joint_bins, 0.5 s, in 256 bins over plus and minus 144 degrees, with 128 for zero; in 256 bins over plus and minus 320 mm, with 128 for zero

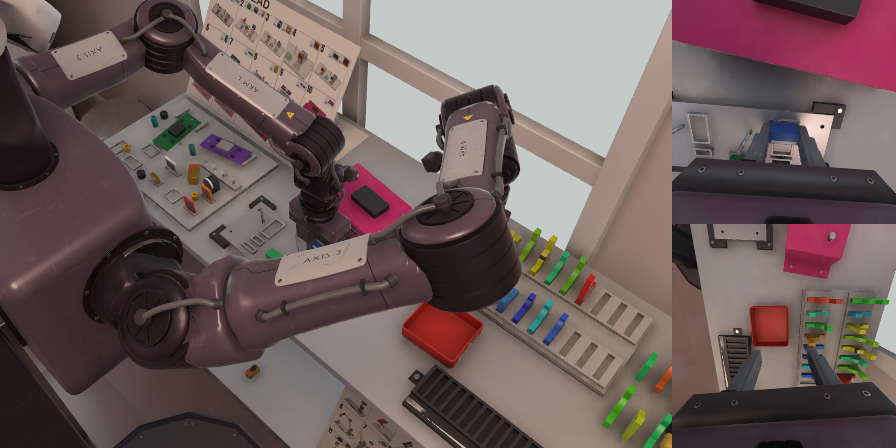R joints 127 44 -136 93 -69 24 -145, 524 -311 203, 0 1 -100, 99 13 0, 60. L joints 91 -2 -115 78 -66 6 -8, 451 -54 36, -1 1 -100, 1 -100 -1, 35. Torso joints 821. Base. Camera -73 -594 1038, 46 44 -77, 69 -73 0

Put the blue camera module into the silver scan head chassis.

128 128 128 128 128 128 128 140 128 128 128 128 128 128 128 115 128 128 128 128
